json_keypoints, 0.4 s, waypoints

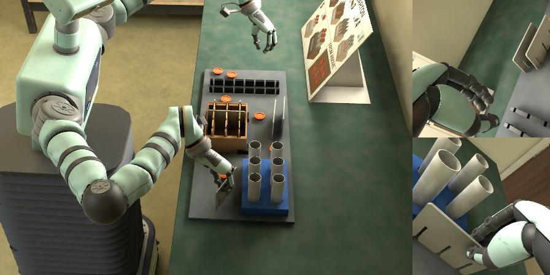R 504 -276 89, 6 -4 -100, 86 -51 7, 0, tips 13 33 104, 20 44 105, 6 45 105. L 600 215 174, 0 0 -100, -88 47 0, 13, tips 12 -26 105, 20 -51 105, 6 -52 106. Base. Camera 544 -1227 1146, -6 73 -68, 100 7 -2
{"right": {"points": [496.2, -271.0, 208.6, 495.1, -270.4, 88.2, 512.2, -280.6, 89.7], "thumb": [13.0, 32.7, 103.9], "index": [20.1, 44.0, 105.5], "middle": [5.8, 45.2, 105.0]}, "left": {"points": [600.4, 215.8, 293.5, 585.8, 223.3, 173.5, 614.9, 207.6, 173.5], "thumb": [12.4, -26.3, 104.8], "index": [20.4, -51.5, 105.4], "middle": [5.9, -52.4, 105.7]}, "base": [0.0, 0.0, 0.000]}

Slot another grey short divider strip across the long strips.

{"right": {"points": [498.2, -240.6, 234.6, 496.9, -240.4, 114.2, 515.8, -246.8, 115.7], "thumb": [13.5, 38.4, 101.8], "index": [19.1, 40.1, 104.1], "middle": [5.5, 42.3, 103.7]}, "left": {"points": [600.4, 216.0, 293.5, 585.7, 223.5, 173.4, 615.0, 207.7, 173.5], "thumb": [12.4, -26.4, 104.8], "index": [20.4, -51.6, 105.4], "middle": [5.8, -52.0, 105.8]}, "base": [0.3, -0.6, -0.001]}
